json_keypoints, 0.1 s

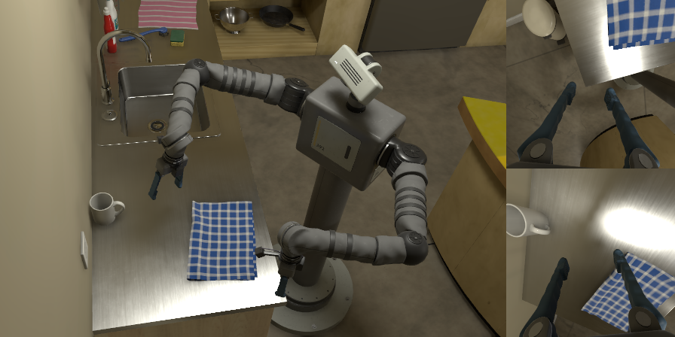R 586 -357 137, 13 -13 -98, -98 15 -15, 94. L 569 160 92, 1 0 -100, -90 -43 -1, 61. Camera 1343 523 1567, -55 -38 -75, -64 76 8
{"right": {"points": [570.7, -340.9, 255.2, 641.2, -365.8, 145.5, 530.3, -348.2, 129.0]}, "left": {"points": [568.2, 159.5, 212.0, 532.4, 142.3, 91.7, 605.9, 176.9, 92.3]}}

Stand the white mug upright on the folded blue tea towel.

{"right": {"points": [597.0, -365.6, 261.5, 684.9, -376.7, 160.4, 570.1, -409.2, 137.1]}, "left": {"points": [559.1, 168.6, 240.0, 520.7, 151.2, 119.9, 597.8, 187.6, 120.2]}}
